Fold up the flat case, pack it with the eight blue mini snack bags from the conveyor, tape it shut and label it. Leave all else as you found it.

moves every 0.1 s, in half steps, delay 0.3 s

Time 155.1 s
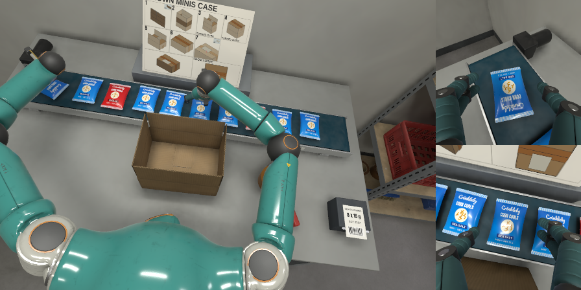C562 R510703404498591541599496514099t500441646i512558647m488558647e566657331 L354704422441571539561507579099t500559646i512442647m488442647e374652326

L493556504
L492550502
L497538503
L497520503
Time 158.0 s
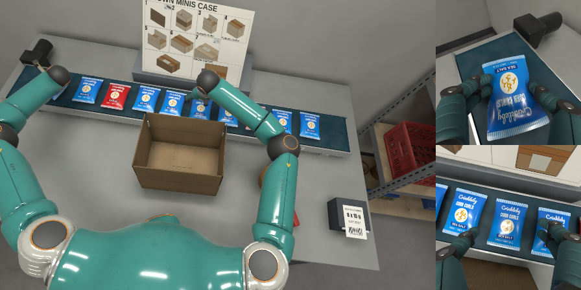C562 R510703404498591541599496514099t500441646i512558647m488558647e566658331 L352717422442571540562507578054t500539645i512468646m488468646e375657327

L586438446482522489500t500499501
L595446441479526488500
L598452440479526488500
L598452438479526488500t500499500
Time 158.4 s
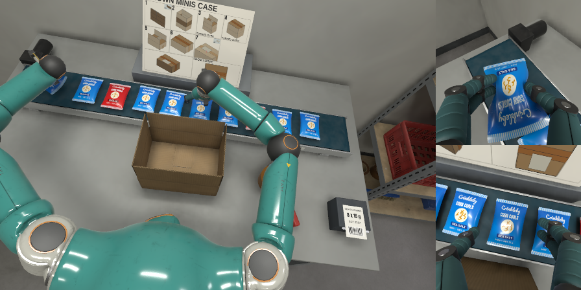C562 R510703404498591541599496514099t500441646i512558647m488558647e566657331 L360704418447574541569508572046t500535645i512473646m488472646e370649323

L598452440479528488500m500502500
L597452440481528485500
L598454440479526486500
L598452440479526488500e512476505
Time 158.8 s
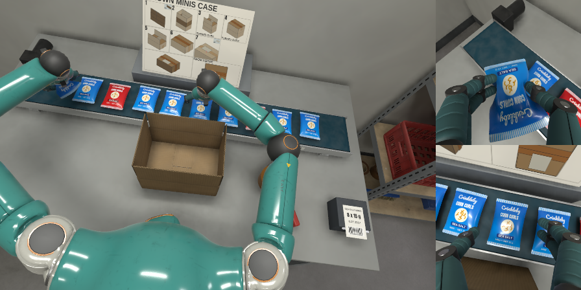C562 R510703404498591541599496514099t500441646i512558647m488558647e566657331 L382693405462584538582511556046t500536646i512473646m488472646e367641317

L599452442479526488500e515474508
L600452439479528486500
L598454440479526486500t500499500
L599456442479526488500i500500501
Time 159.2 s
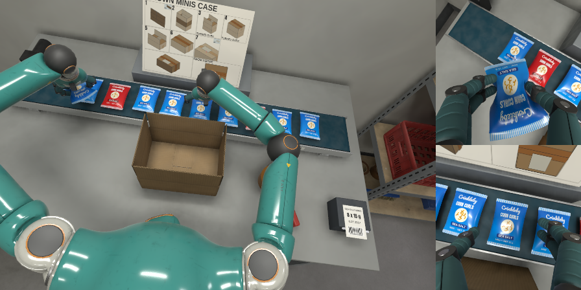C562 R510703404498591541599496514099t500441646i512558647m488558647e566657331 L406681390479593531593509535046t500536646i512473646m488472647e368635317

L601458441480526490500
L603468440482522491500
L606480437483520493500e548482533
L606490437486516496500
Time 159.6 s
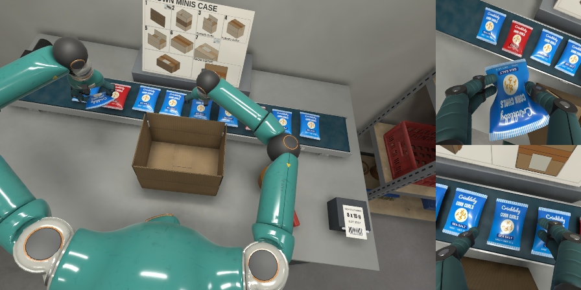C562 R510703404498591541599496514099t500441646i512558647m488558647e566657331 L427671377493598520599504515047t500536646i512473646m488472647e374632322

L606496437487514498500
L607500435487514500500
L605504435489514499500
L595524443491512499500
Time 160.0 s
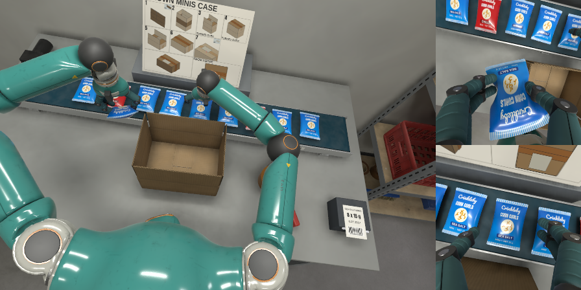C562 R510703404498591541599496514099t500441646i512558647m488558647e566657331 L451667363499600510600501501047t500536646i512473647m488472647e386628330

L576560455491510499500
L548568472494506500500
L519536488
hold
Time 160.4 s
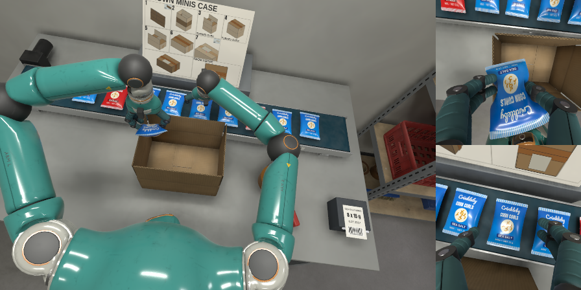C562 R510702404498591541599496514099t500441646i512558647m488558647e566657331 L472671349500600502600500491047t500536646i512473647m488472647e401630338

hold
hold
hold
R499522504 L501552502e495520504
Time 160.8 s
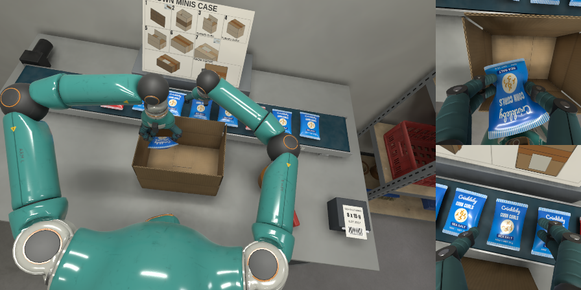C562 R510702404498591541599496514099t500441646i512558647m488558647e566657331 L477678347500600500599500489047t500536646i512473647m488472647e403632339

R497542505 L501606502e492544509
R498558507 L500628500
R499560509 L500626500
R498550507 L500618500
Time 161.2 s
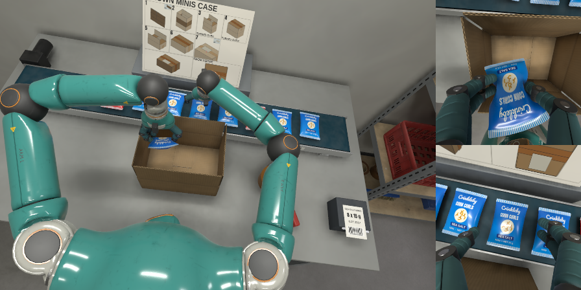C562 R509705405498591541599496514099t500441646i512558647m488558647e565659331 L477686347500600500599500489047t500536646i512473647m488472647e402636340

R497540503 L500612500
R499524503 L500586500
L502558499
L500528500
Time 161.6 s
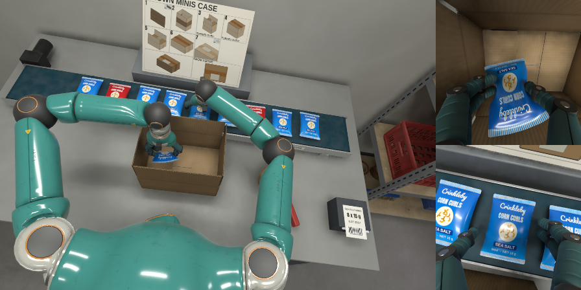C562 R509716406498591541599496514099t500441646i512558647m488558647e564664331 L477710347499600500599501489047t500536646i512473647m488472647e402647342

hold
L500500500
hold
Rt500505500i500496500m500497500
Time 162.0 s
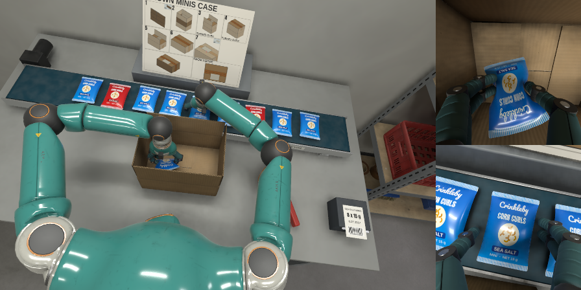C562 R509719407498591541599496514099t500441646i512558647m488558647e564666331 L477724347500600500599500489047t500536646i512473647m488472647e403655342

Rt500513500i500488500m500489500 Lt500503500i500495500m500496500
Ri500488500 L500494500t500509500i500485500m500486500
Ri500488500m500489500 L500472500t500513500i500480500m500480500
Ri500488500m500489500 L500446500t500511500i500483500m500482500e499464498
Rt500503500i500495500m500489500 L500416500t500506500m500490500e499448496
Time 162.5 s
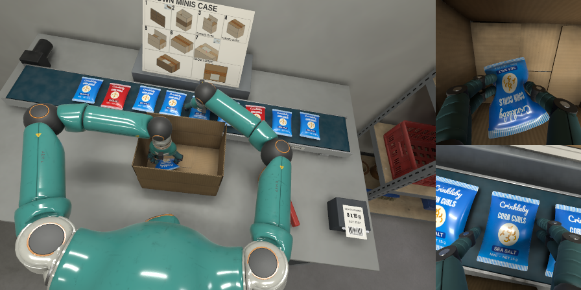C562 R509719407498591541599496514085t500449646i512551647m488552647e564666331 L477724347500600500599500489051t500538646i512471647m488470647e403655342

R499496498t500505500i500495500m500495500 L498392501e496440493
R499474498t500508500i500497500m500496500 L500382500e500436492
R500444500500496500500t500499500 L496378501
R502422493497476497500t500503499i500493499m500492499 L483384512500500500500
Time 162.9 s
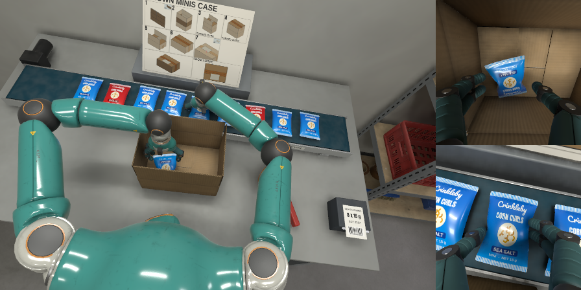C562 R509719407498591541599496514069t500454646i512540647m488540647e564666331 L477709347500600501599500489081t500550646i512452647m488451647e402645341

R503412484494452495500t500507499i500490499m500489499 L465398530502500499500
R502420479491434492500e521452493 L439436553506500500500
R503432476491424492500t500509499i500492499m500492499 L418472572508500500500
R500438475491422492500m500493500 L408492579508500500500
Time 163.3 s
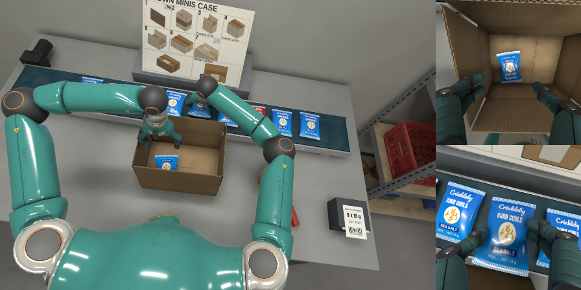C562 R509706405494592539596495526061t500457645i512535646m488536647e567659331 L474684349500600501599500489081t500550646i512451647m488451647e399633338

R500440475491420490500t500504500i500496500 L406500580508500500500
R501438477491420490500t500502500 L408502579508500500500
R500438475491420490500 L408506579511500501500e456506472
R500438475491418490500t500501500 L408514579513500500500e462506474
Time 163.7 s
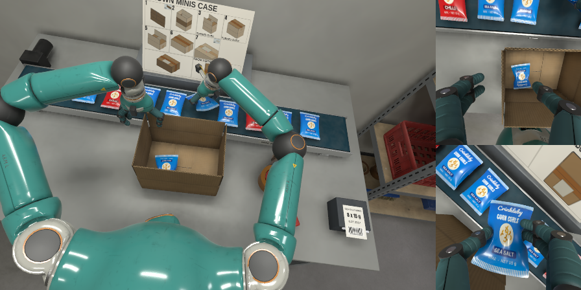C562 R509693400483594528573493568046t500465645i512527645m488530646e569653330 L459677362501600506599500489081t500550646i512451647m488451647e389633333

R499442471491418490500 L407522578513500500500
R500454460495420491500i500500501 L408534575515500500500
R500466446499420490500e500476494 L410542574517500501500
R501480430503420491500t500501500e526476490 L415544571517500501500
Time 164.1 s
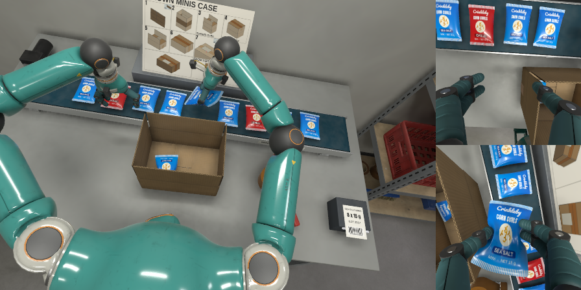C562 R509679394479597509520496598044t500465645i512525646m488527647e563645331 L438679380501599513599500489081t500550646i512451647m488451647e379635328

R501490418508418491500e545470484 L413546571517500501500
R503502409508420491500e554476479 L413550571517500501500
R502500407508420491500t500501500e546474479 L413546571519500500500
R500500408508420491500e540476479 L415546569516500499500
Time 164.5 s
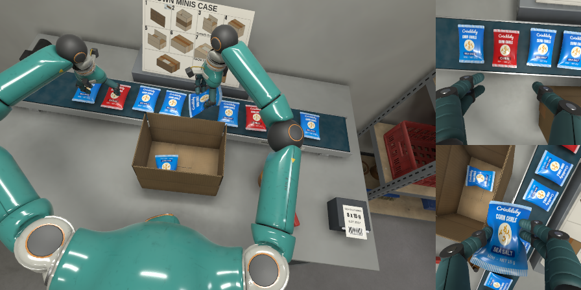C562 R509671380486599496454497589044t500465645i512526647m488527647e566637329 L416689398501597524599501489081t500550646i512451647m488451647e372641323

R501506410508422491500e533488483 L420544565516500499500
R501534418506428492500t500501500e532508488 L443532552513500500500
R501560430505440494500 L463522535509500501500
R502548460501464497500 L483512518
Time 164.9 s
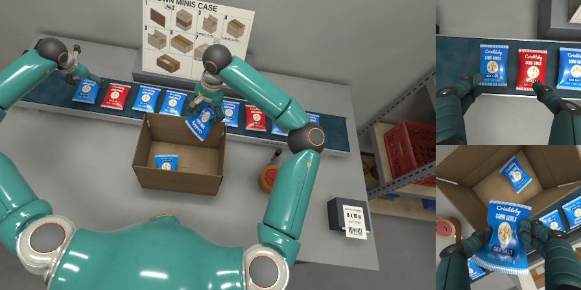C562 R510671363494600497415497553045t500465645i512525647m488527647e573633326 L399698412501594534599503489081t500550646i512451647m488451647e370646322

R500516485 L496502508
Rm500499500 L503500501502498499500
hold
hold
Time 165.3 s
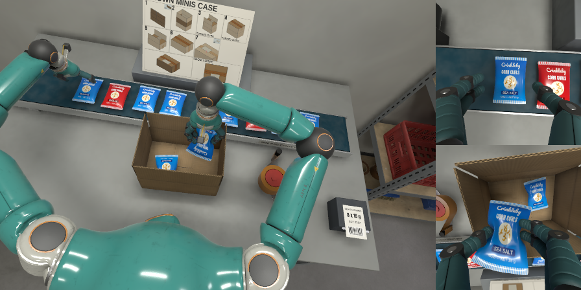C562 R510680349500600500401500512045t500464645i512526647m488527647e579637324 L389703420501592540599504488081t500550646i512451647m488451647e371649323

L500500500
hold
hold
hold
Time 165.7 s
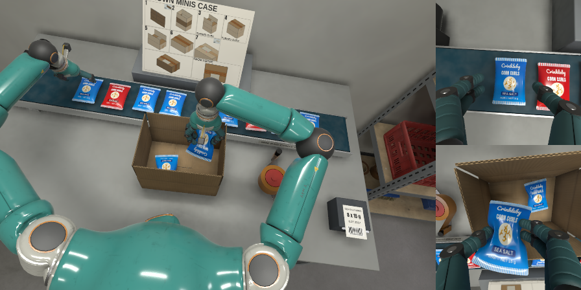C562 R510680348500600500401500512045t500464645i512526647m488528647e579637324 L390703420501591541599504489081t500550646i512451647m488451647e371649323

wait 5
R500554500 L503520501t500507500i500493500m500493500
R499610498502498499500 L503542503t500509500i500491500m500491500
R499634498 L503558503500498500500
R500626500500500500500 L501556504
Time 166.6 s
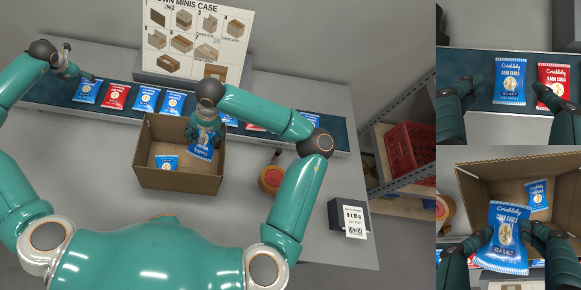C562 R510684348500600500401500512045t500464645i512526647m488528647e579639324 L390704420501591541599504489084t500551646i512450647m488450647e371649324

R500622500e504560501 L503552503500498500500
R500614500e502554499 L503542503500498500500
R500590500 L501522502
R499562498
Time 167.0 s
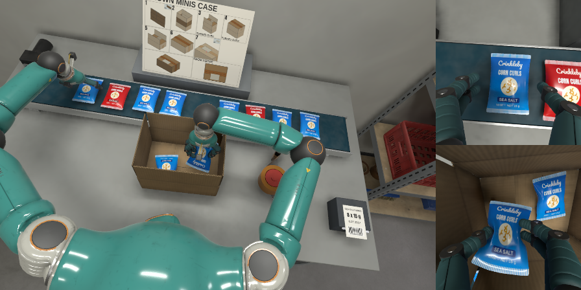C562 R510709348500600500401500511045t500464645i512526647m488528647e580651325 L390715421500591541599504490098t500558646i512443647m488443647e372653324

R500528500
hold
R500502500
hold
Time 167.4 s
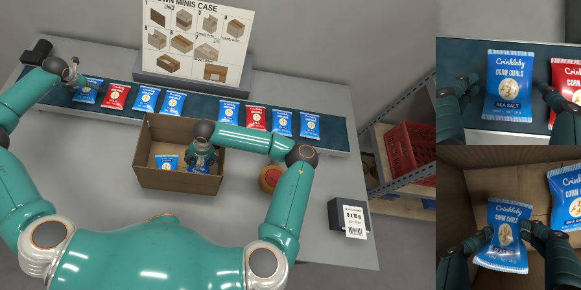C562 R510727348500600500401500511045t500464645i512526647m488528647e580661325 L390719421500591541600504491099t500559646i512443647m488443647e372656325

hold
hold
hold
hold
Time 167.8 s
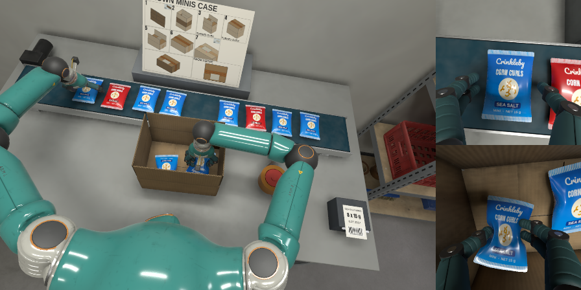C562 R510727348500600500401500511045t500464645i512526647m488528647e580662325 L390719421500591541599504491099t500559646i512443647m488443647e372656325

R500498500t500499500i500502500m500500499 Lt500491500i500507500m500507500
R500494500t500494500i500510500m500509500 Lt500487500i500511500m500511500
R500474500t500488500i500520500m500518500 Li500511500m500511500
R500448500t500488500i500521500m500519500 Li500511500m500511500
R501416502t500491500m500515499 Lt500497500i500511500m500511500
R502392499m500507499 L500496500t500496500i500504500m500504500
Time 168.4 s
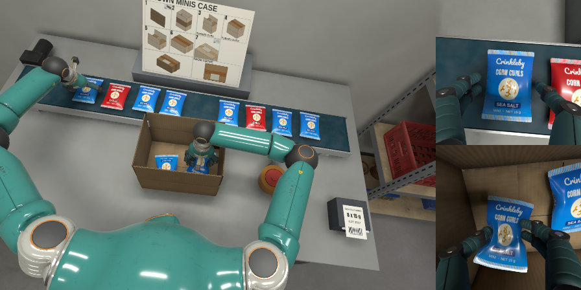C562 R510726348500600500401500511054t500461646i512531647m488533647e580660325 L390719421500591541599504491082t500549646i512450647m488450647e372656325

R500380500e499432498 L500472500t500494500i500505500m500505500
R501380502e493432498 L505444496t500502500i500501500m500501500
R505378509e494432494 L527422479496500499500t500499499i500506499m500506499
R512388524502500499500 L551412461491500499500t500495499i500508499m500509499
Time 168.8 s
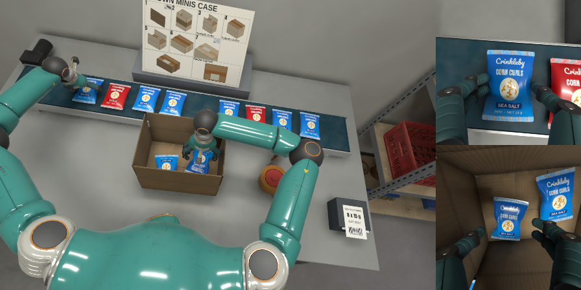C562 R510706348500600500401500511082t500450646i512548647m488549646e581649325 L390718421500591541600504491068t500545646i512460647m488459647e372655325

R528418556504500499500 L575416445487500500500t500491499i500509499m500509499
R544456587504500499500 L587430437485500500500t500495500i500498500m500499500
R554484605506500500500 L591434436485500500500
R556496610508500500500 L592434433485502498500
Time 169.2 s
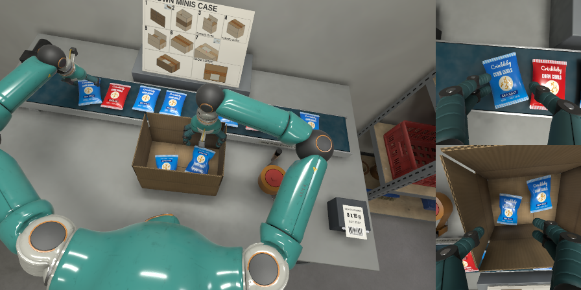C562 R512681352500600501401500511082t500450646i512549647m488549646e579637324 L398701415501593537600503491058t500541645i512466646m488466646e371646323

R558508610510500499500 L592434431483502499500
R555518607512500498500e486506509 L592434433483500499500e533464519
R552544597512500498500 L594438433483500499500
R545570584515500500500 L597444430485502498500
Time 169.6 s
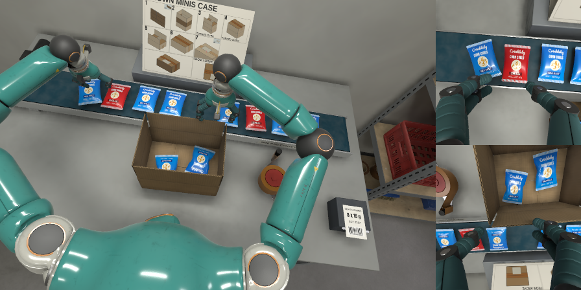C562 R522677372500600504401499511082t500450646i512549647m488549646e579637324 L415688402501596529600502490056t500538645i512464646m488464646e373641324

R537588570516500499500 L601460426485502500500
R531592557515500500500 L604474425487500500500
R521576541512500498500 L606488423487500500500
R513552527510500499500 L604498423490500501500e559482528
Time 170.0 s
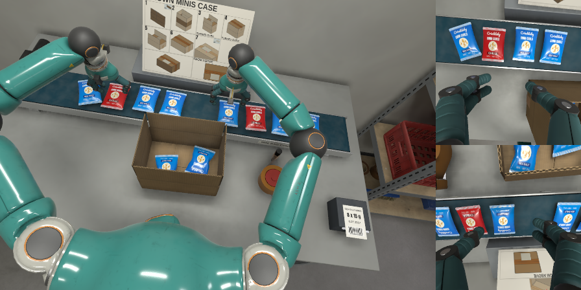C562 R533686392500599512401499511082t500450646i512549647m488549646e576642326 L436675387501598519599500490057t500538645i512463646m488463646e380635328

R507528515 L605500421490502501500
L604500423490502501500
L606500423489500499500
R498500501 L606506423491500499500
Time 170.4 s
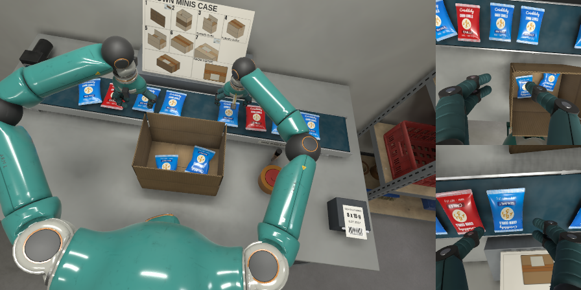C562 R538701402501598520401499511082t500450646i512549647m488549646e577650327 L459671371501599511599500490057t500538645i512463646m488463646e392631334

L594530431492500500500
L578550442492500500500
L546540467
L515514489
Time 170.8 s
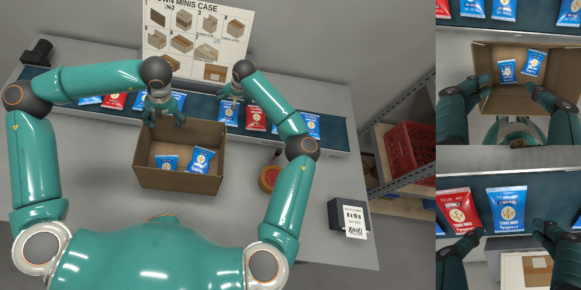C562 R539703403501598521401499511082t500450646i512549647m488549646e577651327 L484672352500600503599500489057t500538645i512463646m488463646e413629341

L500500500
hold
R500504500t500496500i500504500m500503500
R500522500t500491500i500509500m500509500
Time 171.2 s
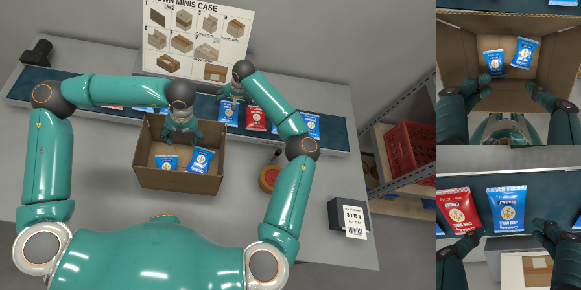C562 R539703403501598521401499511082t500450646i512549647m488549646e577651327 L493679345500600500599500489057t500538645i512463646m488463646e419631342

R501540502
R501556502500498500500e502522499
R499560503m500502500
R499554503 L500500500
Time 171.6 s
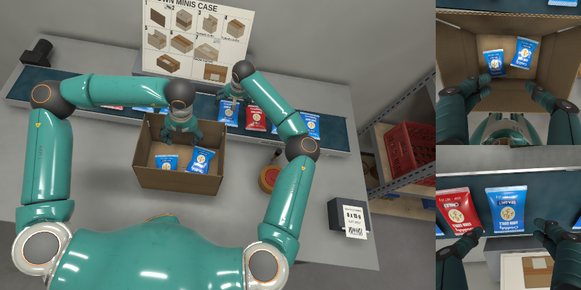C562 R539706403501598521401499511093t500444646i512554647m488554647e577653327 L493679345500600500599500489057t500538645i512463646m488463646e418632342

R501542502
R500522500
hold
R500500500
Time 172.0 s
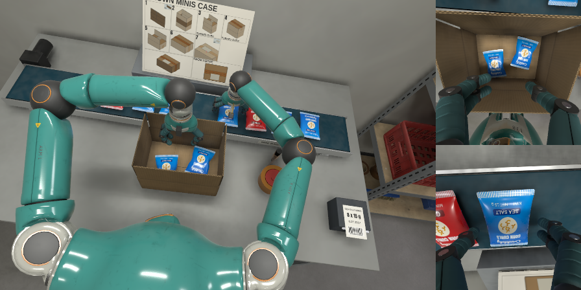C562 R538717403501598521401499510099t500441646i512557647m488558647e576658327 L492679345500600500599500489057t500538645i512463646m488463646e418632342

hold
Rt500506500i500496500m500496500 Lt500504500i500496500m500495500
Rt500513500i500489500m500488500 Lt500512500i500488500m500488500
Ri500489500m500488500 L499498503
Rt500508500i500489500m500488500 L483494512m500492500
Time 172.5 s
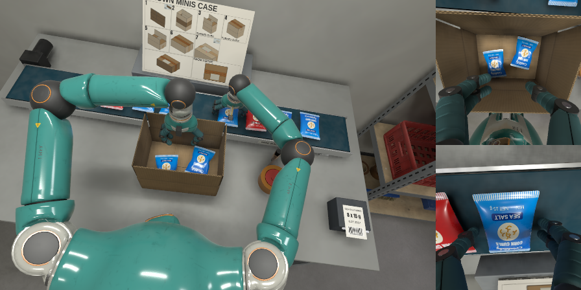C562 R539719403501598521401499510100t500441646i512557647m488558647e576659327 L492679345500600500599500489057t500538645i512463646m488463646e418632342

Ri500488500m500488500 L464492526502498499500
Rt500503500i500495500m500495500 L439494545506496500500e442498489
R500494500t500505500i500495500m500495500 L417498562508494500500e428498483
R500472500t500508500i500496500m500496500 L405500570508494500500
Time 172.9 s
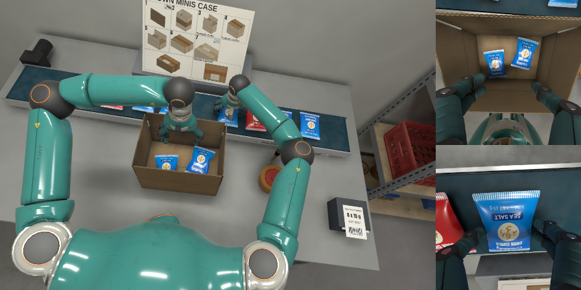C562 R539719403501598521401499510076t500453646i512547647m488546646e576659327 L491678347500600500599500489079t500549645i512453646m488453646e417631342

R499444498t500499500 L403500570508492500500
R494414487496500501500t500504499i500492499m500492499 L403498570508492500500
R488394474494500500500t500507499i500490499m500490499 L403500570509494501500
R480384462491500499500e497436497 L403502572509494501500
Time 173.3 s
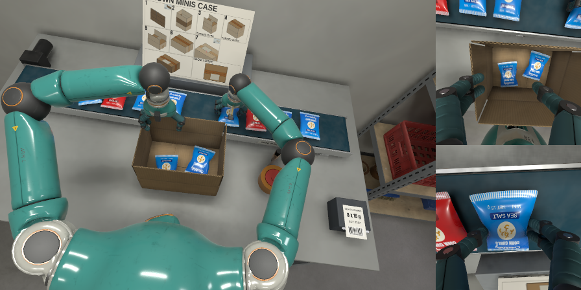C562 R539717403501598521401499510065t500457646i512540647m488539647e577658327 L474678359500600505600500493081t500550645i512452646m488451646e402632339

R474388451487500500500t500509499i500492499m500492499e492436496 L405502570511492501500
R469394441487500500500t500506500m500494500e494442494 L403510570511492501500
R463406430487500500500t500504500 L405518570511492501500
R455438411487500500500t500502500i500497500 L406534567513490502500
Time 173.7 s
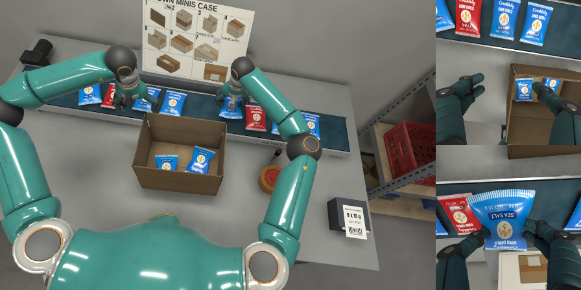C562 R536695398501598518401499510053t500461645i512532646m488531646e577647327 L453678375500599511600500498081t500550645i512452646m488451646e388634333

R447464399489500499500 L408540567516488503500e469514481
R445486392489500499500t500501500 L411546564514488504500e474516483
R441498386490502501500 L411548564516488503500e476516484
R444516390490502501500m500499500 L411552564516488505500e482522491
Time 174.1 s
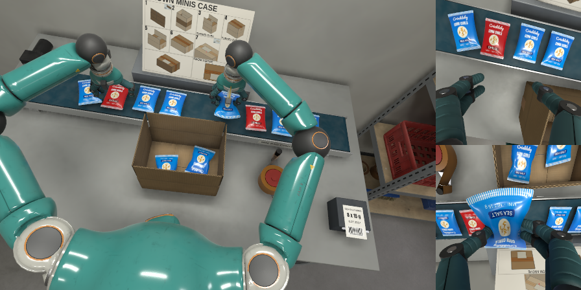C562 R526675380501600509401500510046t500465645i512528646m488527646e578636324 L429683392498598521600501506081t500550645i512452646m488451646e378638327

R449532399490500501500t500501500 L413546563516488505500
R463572428 L414546561514488504500
R480608462t500501500i500499500e510548505 L422544558513490502500
R491626486t500501500 L441536546511492503500
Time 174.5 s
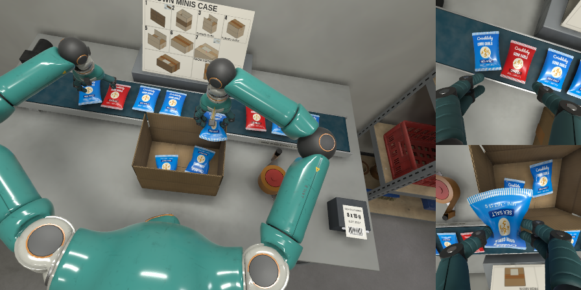C562 R514676356501600503401501511046t500464645i512527646m488527646e579636324 L409694406492595530599503515081t500550645i512452646m488451646e374643325

R496620495 L462522531509494503500
R499576496t500501500 L481512514
R499526498
hold
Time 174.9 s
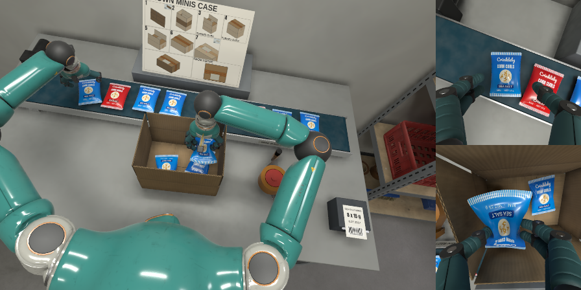C562 R510695349501600501401501511046t500464645i512528646m488527646e580644325 L395701416488592537598504522081t500550645i512452646m488451646e373646325

hold
hold
hold
hold
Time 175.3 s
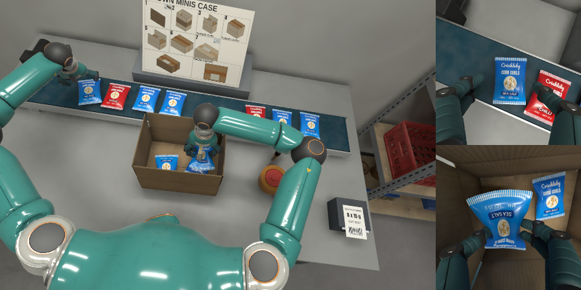C562 R510705348500600500401500511047t500464646i512528646m488527646e581650325 L392703418487591539597504523081t500550645i512452646m488451646e373647325

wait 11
R501550502 L501520502t500502500i500498500m500498500
R501594502 L501544504t500510500i500490500m500491500
R500592500498500501500 L502560506500498500500t500509500i500491500m500491500
R500560500 L500560506
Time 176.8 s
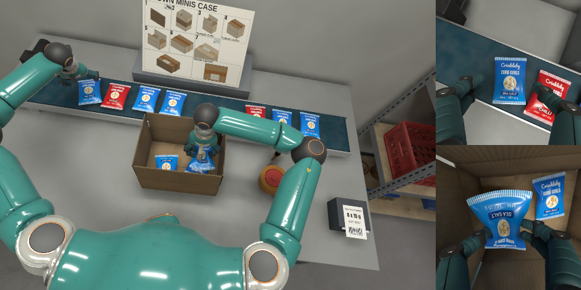C562 R510706348500600501401500511047t500464646i512528646m488527646e581652325 L392703418487591539597504523081t500550645i512451646m488451646e374648325

R499528498 L499552504
R499508498 L501542502
Rm500499500 L501522502
hold
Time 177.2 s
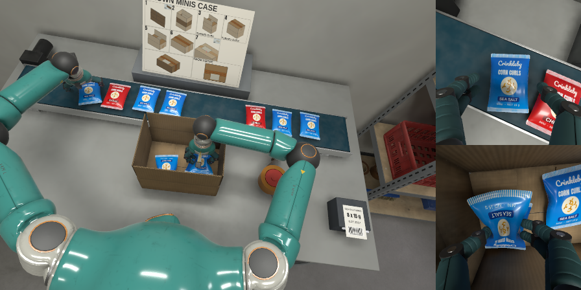C562 R510723348500600500401500511047t500464646i512528646m488527646e581660325 L393716419487591539597504524098t500558645i512443646m488443647e375653327

hold
hold
Rt500499500i500501501m500501501 Lt500490500i500509500m500509500
R501494502t500494500i500509501m500509501 Lt500486500i500513500m500512500
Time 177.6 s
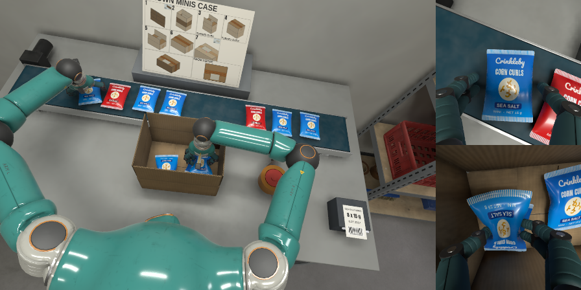C562 R510723348500600500401500511047t500464646i512528646m488527646e581660325 L393720419487591539597504524099t500559645i512443646m488442647e375655327

R501474502t500489500i500518500m500518500e501478502 Li500513500m500512500
R500448500t500488500i500519500m500519500 Li500513500m500512500
R500418500m500514499 L500500500t500497500i500505500m500510500
R500392500 L500494500t500497500i500505500m500505500
R500382500 L500472500t500494500i500504500m500504500
